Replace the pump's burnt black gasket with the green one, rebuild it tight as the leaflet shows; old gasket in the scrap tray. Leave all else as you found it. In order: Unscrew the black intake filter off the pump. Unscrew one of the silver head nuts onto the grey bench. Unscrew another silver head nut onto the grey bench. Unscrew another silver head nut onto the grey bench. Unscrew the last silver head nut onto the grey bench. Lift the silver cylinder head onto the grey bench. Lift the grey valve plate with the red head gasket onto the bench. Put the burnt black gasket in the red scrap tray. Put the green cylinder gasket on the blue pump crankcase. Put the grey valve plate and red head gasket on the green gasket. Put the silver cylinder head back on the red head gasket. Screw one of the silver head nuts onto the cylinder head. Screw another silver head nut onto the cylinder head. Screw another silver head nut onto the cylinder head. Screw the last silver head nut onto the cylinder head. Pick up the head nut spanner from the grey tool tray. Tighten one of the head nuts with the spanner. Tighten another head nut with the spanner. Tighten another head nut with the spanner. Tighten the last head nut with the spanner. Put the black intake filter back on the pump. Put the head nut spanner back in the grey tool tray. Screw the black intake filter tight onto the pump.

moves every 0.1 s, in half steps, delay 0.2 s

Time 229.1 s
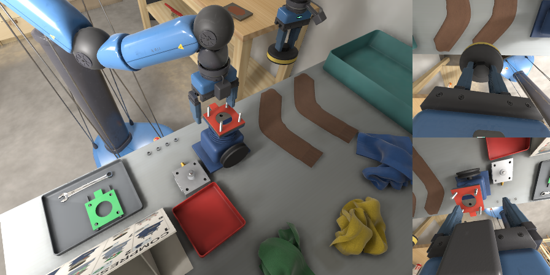C555 R508620357501600500415501448094e436586380 L567624429500600500407500463036e495577460

R513550516
R503560508
R498558501
R500536500
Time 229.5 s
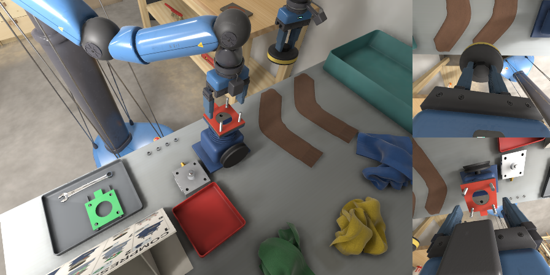C555 R513630363500600500414500448094e436586382 L567624429500600500407500463036e495577460

R500510500
R500500500500500500500
hold
hold
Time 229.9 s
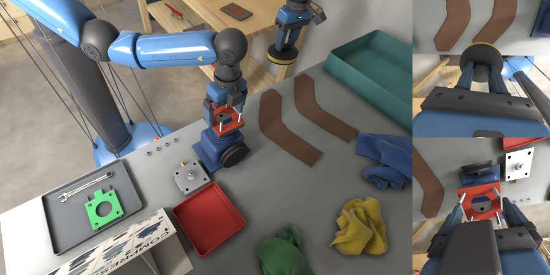C555 R513636363500600500414500448094e436586382 L567624428500600500407500463036e495577460

R498502501
R498506501500502500500
R498510501
R498512501
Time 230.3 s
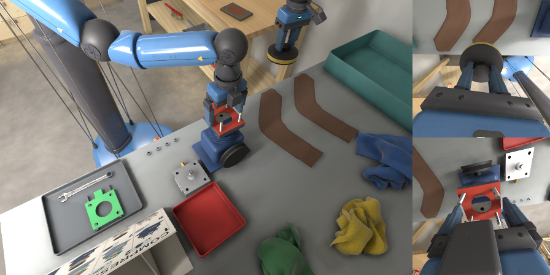C555 R513637363500600500414500448094e436586382 L567624428500600500407500463036e495577460

R500512500
R500512500
hold
hold
